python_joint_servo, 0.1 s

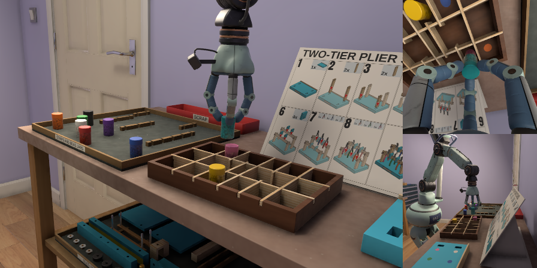R joints 10 25 91 2 55 -72, 504 -92 120, 0 1 -100, 50 87 0, 25, tips 0 -20 146, 19 11 146, -17 10 146. Torso joints 230. Base. Camera 84 -712 280, 48 84 -26, 87 -49 4
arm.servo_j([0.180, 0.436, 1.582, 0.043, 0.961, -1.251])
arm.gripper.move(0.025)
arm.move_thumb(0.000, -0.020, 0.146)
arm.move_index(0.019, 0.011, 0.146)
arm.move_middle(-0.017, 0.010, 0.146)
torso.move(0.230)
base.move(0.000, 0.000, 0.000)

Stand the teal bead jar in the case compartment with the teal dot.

arm.servo_j([0.259, 0.475, 1.517, 0.051, 0.988, -1.331])
arm.gripper.move(0.010)
arm.move_thumb(0.000, -0.013, 0.144)
arm.move_index(0.010, 0.006, 0.142)
arm.move_middle(-0.009, 0.005, 0.142)
